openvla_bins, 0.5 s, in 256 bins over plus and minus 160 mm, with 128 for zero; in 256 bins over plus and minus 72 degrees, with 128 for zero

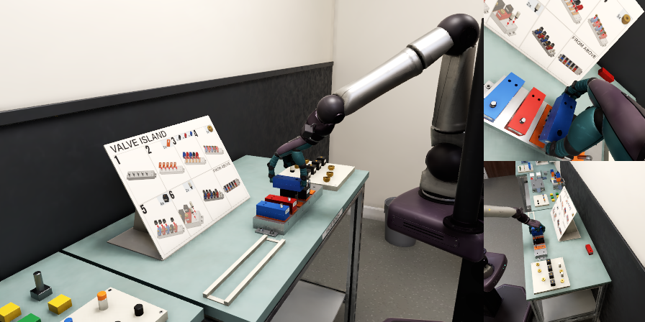R 133 54 1063, 3 95 30, -87 -12 49, 79, tips 15 0 125, 24 93 125, 6 94 125, -10 43 56, -22 42 50. Base. Camera 472, -3 -96 -29

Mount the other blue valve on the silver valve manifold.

127 131 130 129 128 127 171 128 128 128 128 128 128 128 128 128 128 128 128 128 128 128 128 128 128
